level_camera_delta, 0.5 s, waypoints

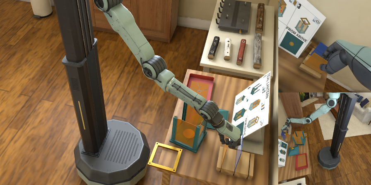R 433 1337 966, 0 100 0, 95 0 -30, 15, tips 20 38 148, 31 72 150, 8 72 150, -13 48 80. Base. Camera 1517, -1 71 71, 100 1 0

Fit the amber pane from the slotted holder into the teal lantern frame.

R500503500500500500486t499505500i500491500m500490500r500500500 B500500500
